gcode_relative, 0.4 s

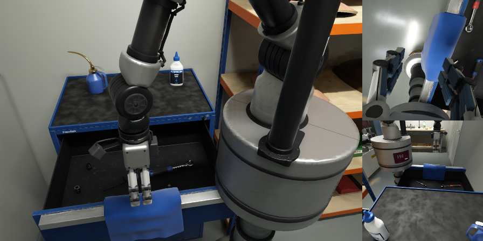R 238 329 314, 1 1 -100, 71 -71 0, 72. Camera -89 638 824, 46 -68 -58, -83 -56 1

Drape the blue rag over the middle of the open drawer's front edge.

G91 G1 X-0.9 Y0.4 Z8.9
